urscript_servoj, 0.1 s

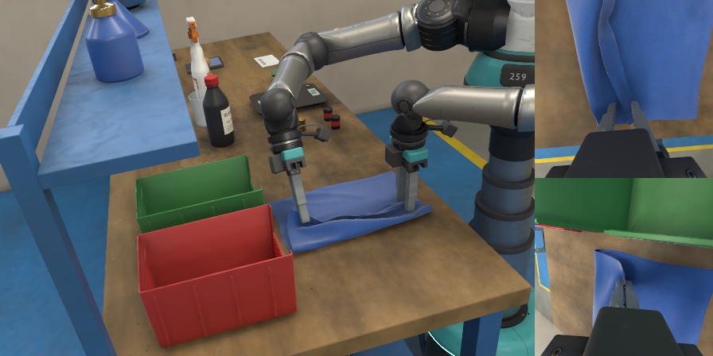R joints 57 73 -62 93 95 -62 57, 457 -314 25, 32 34 -88, -60 -65 -47, 2. L joints 82 -5 -92 86 -96 86 -131, 316 -153 15, -3 -3 -100, -68 -73 5, 25. Torso joints 255. Camera 1175 119 622, -70 -50 -51, -52 85 -12
servoj([0.9915, 1.2665, -1.0816, 1.6186, 1.6624, -1.0891, 0.9916]) # right
rq_move(249) # right
servoj([1.4309, -0.0926, -1.6104, 1.5079, -1.6789, 1.5016, -2.2850]) # left
rq_move(174) # left
set_torso([0.255])

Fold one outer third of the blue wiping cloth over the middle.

servoj([0.9917, 1.2661, -1.0815, 1.6171, 1.6630, -1.0895, 0.9911]) # right
rq_move(251) # right
servoj([1.4273, -0.0952, -1.6128, 1.5018, -1.6789, 1.4984, -2.2888]) # left
